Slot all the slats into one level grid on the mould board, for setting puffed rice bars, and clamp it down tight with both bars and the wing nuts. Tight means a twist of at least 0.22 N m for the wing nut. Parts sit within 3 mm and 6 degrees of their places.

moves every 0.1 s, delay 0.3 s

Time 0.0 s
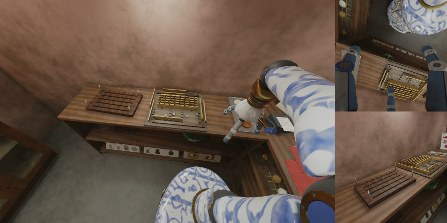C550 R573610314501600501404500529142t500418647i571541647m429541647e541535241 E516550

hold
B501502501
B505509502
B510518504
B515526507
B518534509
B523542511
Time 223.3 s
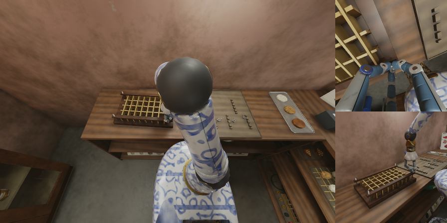C558 R506662338508600497552493415009t500493645i510504645m484510645e508541283 E500557

R500499498t500501500i498500499m502499499
R500496497500496500500t500499500i501500500m499500500
R501490496500489500500t500498500i500501500m499501500
R502485494500478502500t500498499i500502499m498502500
R502486489500463507500t500498499i501502499m498503500
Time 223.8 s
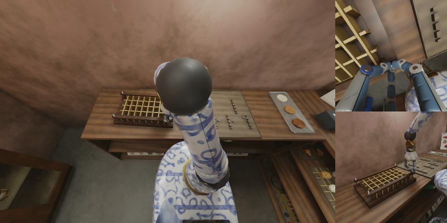C558 R506662337508600497553493416011t500492645i512504646m483510645e508541282 E500557

R503490489500451509500t500491500i506504500m496506500
R504495494500446506500t500490501i506504501m495504501
R504499499500447502500i505504501m497501501
R504500502500446500500t500496501m500499501
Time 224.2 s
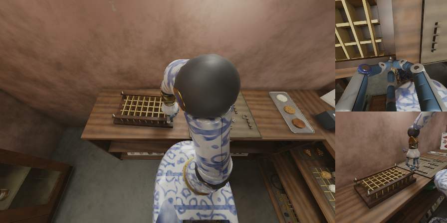C558 R506657334501600500587499451018t500488645i513506645m480512645e519536278 E500557

R504500503499446500500t500498501m502498501
R503500503499446500500m503498501
R503500504500446500500m504498500
R502499505501446500500
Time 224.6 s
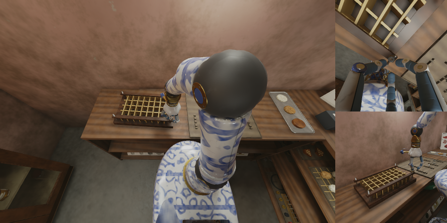C558 R508656334499600500596501527029t500480646i518510646m478513646e523535279 E500557

R501500505500446500500
R499501505500446500500m501499500
R499504504500447500500
R498510504500446500500
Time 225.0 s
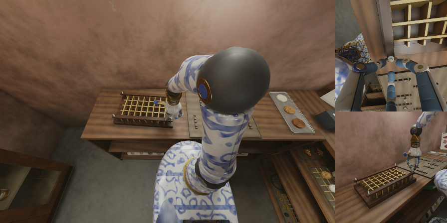C558 R508656336500600499549500587027t500479646i518510646m481511647e525536281 E500557

R498513503500463500500
R500510500500504500500
R502504497500540500500
R502501495500555500500
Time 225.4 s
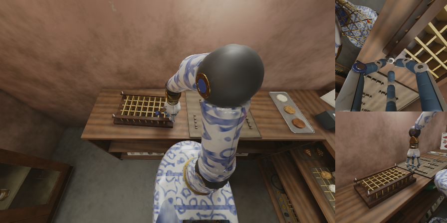C558 R507660338501600499482501598026t500479646i518510646m481511647e525537285 E500557

R501500495500556500500
R500500495500557500500e491499493
R499500496500556500500
R497500496500557500500
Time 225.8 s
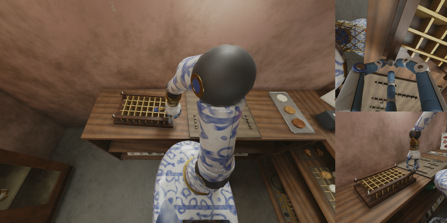C558 R508661336500600499548501588026t500479646i518510646m481511647e523537284 E500557

R497500496500556500500
R496500497500557500500t500499501
R496500498500556499500
R495500499500557499500t500498501
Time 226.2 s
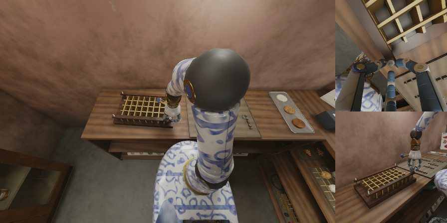C558 R508661334499600499597501525026t500480646i518510646m481511647e519537281 E500557

R495500500500557500500
R495500501500557500500
R497499501500539500500
R500498500500496500500
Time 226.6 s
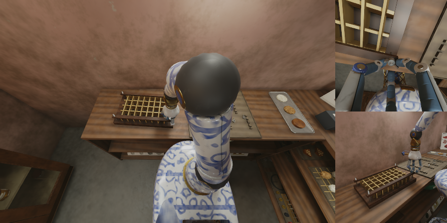C558 R506661333499600500584501446026t500479647i519510646m481511647e515538280 E500557

R504496499500457500500t500499500
R506494500500441500500
R505492501500439500500t500501499
R505492502500438500500
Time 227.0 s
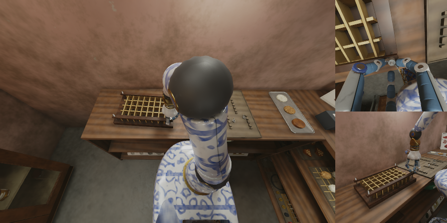C558 R506660333499600500582500443027t500478647i519510646m481511647e515538279 E500557

R504493503500438500500
R504495504500439500500
R503496504500439500500
R501498505500439500500
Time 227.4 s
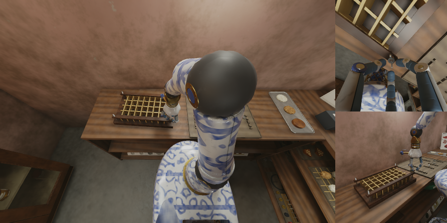C558 R508657334500600499596500528027t500479646i519510646m481511647e521536279 E500557

R500499506500440500500
R499500506500439500500
R499500505500440500500e500502505
R497500504500439500500
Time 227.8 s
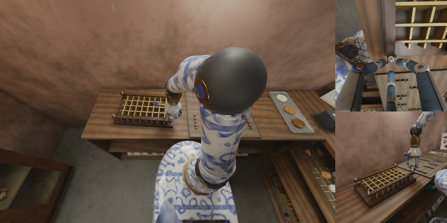C558 R508656336500600500539500592027t500479646i519510646m481511647e524536281 E500557

R495500503500439500500
R496501502500438500500
R496505501500439500500
R495511500500439500500
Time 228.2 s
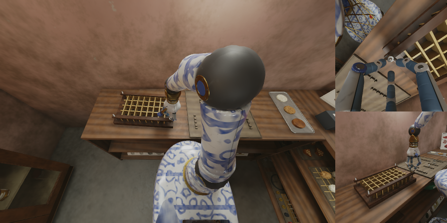C558 R507656338501600500454500589027t500479646i519510646m481511647e525536283 E500557

R496514500500458500500
R500509500500503500500
R504504500500542500500
R505501499500559500500
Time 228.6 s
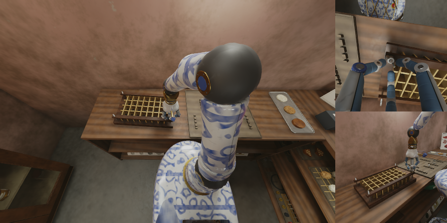C558 R505660338500600500404500528027t500479646i519510646m481511647e525538287 E500557

R505500498500561500500
R505499497500562500500
R504499496500561500500e492499493
R502500496500561500500e491500493
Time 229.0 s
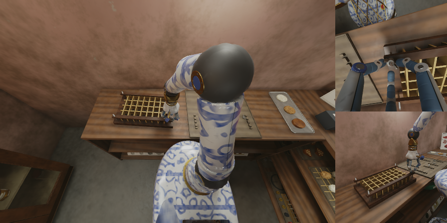C558 R507661338501600500447500585027t500479646i519510646m481511647e523538286 E500557

R501500495500561500500t500500501e492500493
R500499495500560500500
R499499495500561500500
R498500495500562500500t500499500
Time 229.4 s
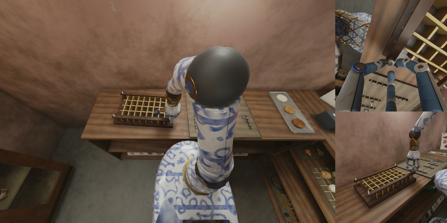C558 R508661336500600499532501595027t500479646i519510646m481511647e520537283 E500557

R498500496500562500500
R497500497500560500500
R495499498500560500500
R495499499500561500500t500499500e483503493
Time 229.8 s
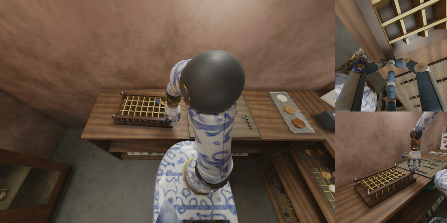C558 R508661334499600499594501534026t500479647i519510646m481511647e517537281 E500557

R495500499500561500500e481504493
R495500500500561499500
R496500501500551499500
R498500501500530500500
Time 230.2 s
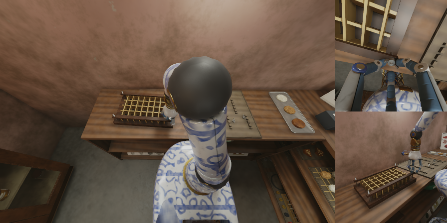C558 R506661333499600500586501449027t500479647i519510646m481511647e511539278 E500557

hold
hold
R500500500
R501499500500491500500
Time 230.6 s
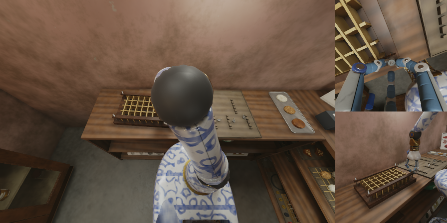C558 R505661333499600500553501415027t500478647i519510646m481511647e506540277 E500557

R503498499500470500500
R505496499500452500500
R505494500500444500500
R505493501500444500500
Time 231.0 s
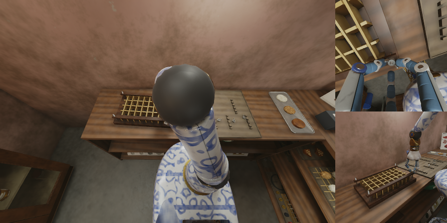C558 R505661333499600500567501426027t500478647i519510646m481511647e509539277 E500557

R504492502500444500500t500501500
R504493502500443500500
R503494503500443500500
R502496504500443500500
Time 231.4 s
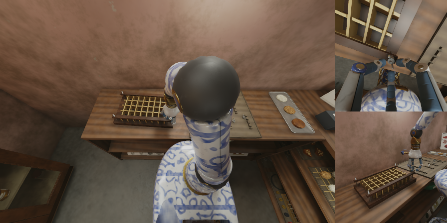C558 R507658334499600500600501498027t500478647i519510646m481511647e517537278 E500557

R502498505500444500500
R502499505500443500500
R500500505500443500500
R499500505500443500500
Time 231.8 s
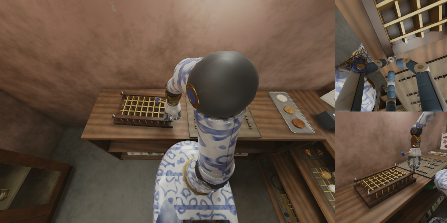C558 R508657335500600500569500572027t500479647i519510646m481511647e521536279 E500557

R498500504500443500500
R497500504500443500500
R496501503500444500500
R496504502500443500500e498503506
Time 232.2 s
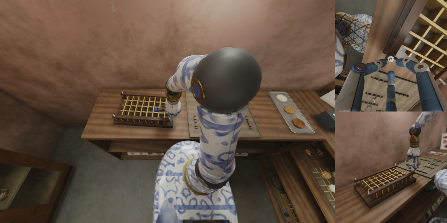C558 R508657337500600500493500600027t500479647i519510646m481511647e523536281 E500557

R496510501500443500500
R497513501500460500500
R500510500500503500500
R503505499500540500500
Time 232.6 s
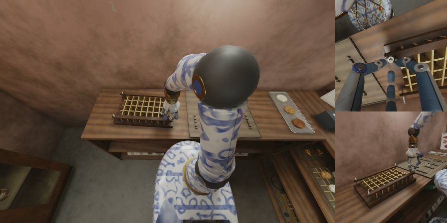C558 R506658338500600500422500563027t500479647i519510646m481511647e523537284 E500557

R504501498500555500500
R505500498500557500500
R504499497500557500500
R502499496500557500500t500499500
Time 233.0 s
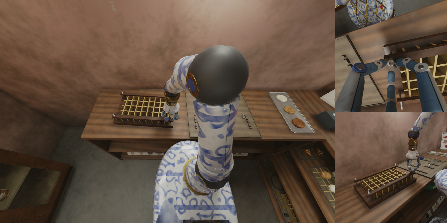C558 R507661338500600500448501585026t500479647i519510646m481511647e521538285 E500557

R501500495500556500500
R501500495500556500500e490500492
R500499495500557500500
R498499495500558500500
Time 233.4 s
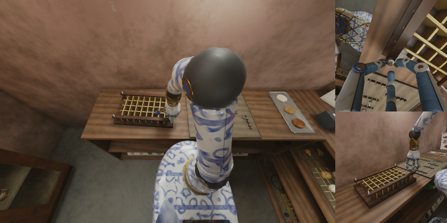C558 R508661337500600499528501596027t500479646i519510646m481511647e519538283 E500557

R498500496500557499500
R497500496500557500500
R496500497500556500500
R495500498500557500500
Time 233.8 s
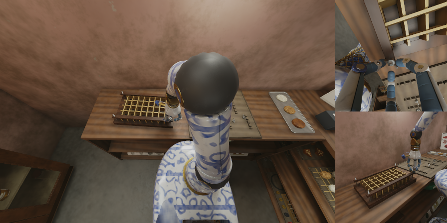C558 R508661335500600499590500544027t500479646i519510646m481511647e514538280 E500557

R495500499500557500500
R495499500500557500500e479506492
R495499501500557500500e476508492
R496499501500539500500e484506495
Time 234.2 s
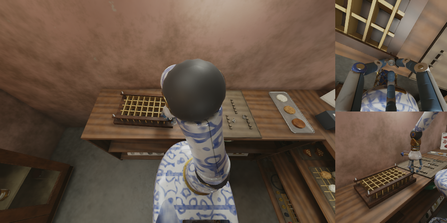C558 R506661333499600500594501465027t500479646i519510646m481511647e509539277 E500557

R501499500500496500500e503499500
R505497500500457500500i499500500
R506494500500441500500
R506492501500439500500
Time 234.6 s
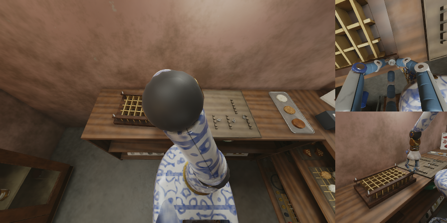C558 R505661333499600500568501427027t500478646i519510646m481511647e504541275 E500557

R505492502500439500500
R504492503500439500500
R503494504500439500500
R503497505500439500500
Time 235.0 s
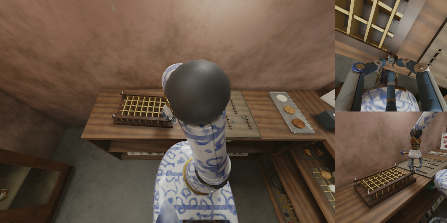C558 R507658334499600499600501505027t500478647i519511647m481511647e514537277 E500557

R502499505500439500500
R500499505500440500500
R499499505500440500500
R498500504500438500500
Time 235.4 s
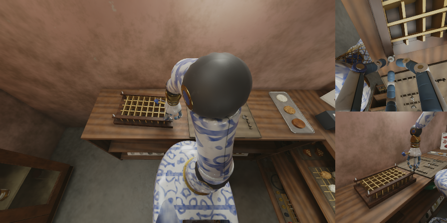C558 R508657336500600499559500581027t500478647i519511647m481511647e519536279 E500557

R497500504500438500500
R496500503500440500500e500501504
R495501503500439500500
R495504502500440500500
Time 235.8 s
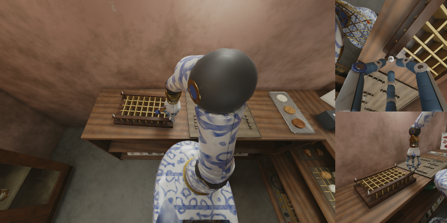C558 R507657338501600500474500597027t500478647i519511647m481511647e522536281 E500557

R496510501500439500500
R497513500500458500500
R500510499500502500500
R503504499500542500500
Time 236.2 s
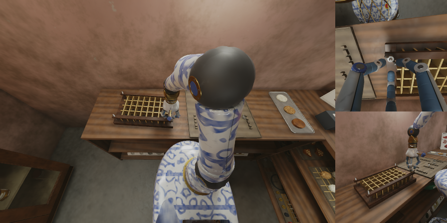C558 R505659338501600500409500542027t500478647i519511647m481511647e522537284 E500557

R505501499500558500500
R505500499500562500500
R505500498500562500500e491501493
R504500496500562500500e490501492
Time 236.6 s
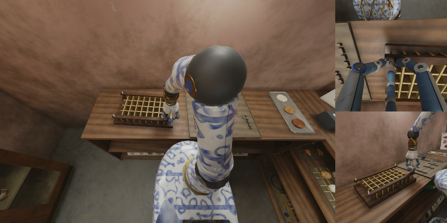C558 R506661338501600500430501571027t500478647i519511647m481511647e520538285 E500557

R502500495500561500500t500501500e491500493
R501500495500561500500e491500493
R500499495500561500500
R499499495500561500500
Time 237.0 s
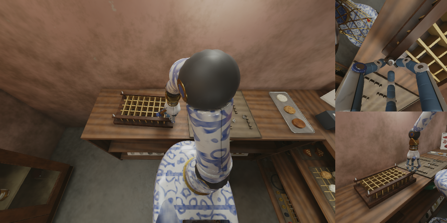C558 R508661337500600499511501599027t500479646i519511647m481511647e516538283 E500557

R498500496500561500500
R497500496500561500500
R496500496500562500500t500499500e482504491
R496500497500562500500
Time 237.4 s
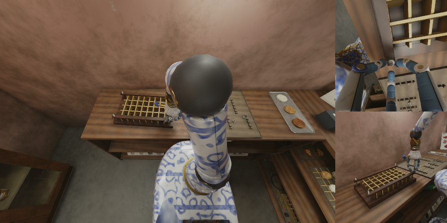C558 R508661335500600499584501554026t500479647i519511647m481511647e512538280 E500557

R495500499500560499500
R495500500500561499500
R495500501500561500500
R496500501500551500500
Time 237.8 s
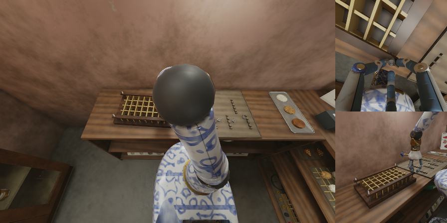C558 R506661333499600500595501469027t500479646i519511647m481511647e505541276 E500557

R498500501500529500500
Rt500499501
hold
R500500500500500500500t500499501
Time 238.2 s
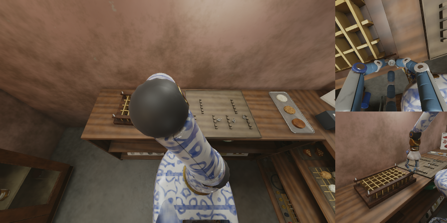C558 R505661333499600500553500415027t500479646i519511647m481511647e497544273 E500557

hold
Rt500499500
R501499500500491500500
R504498499500470500500
R506497499500452500500
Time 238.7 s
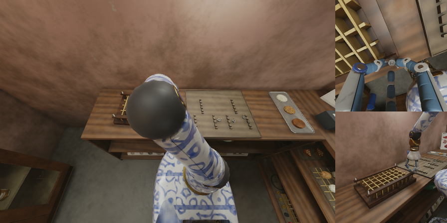C558 R505661333499600500552501415027t500478647i519511647m481511647e496544273 E500557

R505495499500445500500t500501500
R504493500500443500500
R504492502500444500500
R504492503500443500500
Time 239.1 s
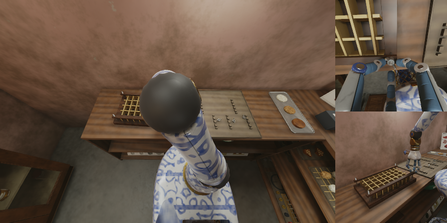C558 R506660333499600500591500458028t500478647i519511647m481511647e505540275 E500557

R504494504500444500500e515496503
R503496504500443500500e511498504
R502498504499444500500
R501499505500444500500
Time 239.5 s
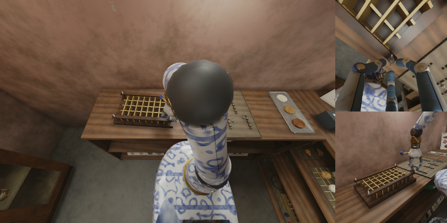C558 R508657335500600500592500538027t500479647i519511647m481511647e514537276 E500557

R500500505500444500500
R499500504500443500500
R498500504500443500500
R497500504500443500500
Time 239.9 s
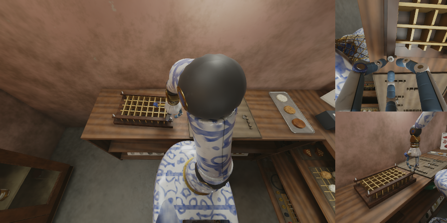C558 R508657337500600500535500594027t500479647i519511647m481511647e518537279 E500557

R497500504500443500500
R496503502500443500500
R496510501500444500500
R497514500500460500500e494505510
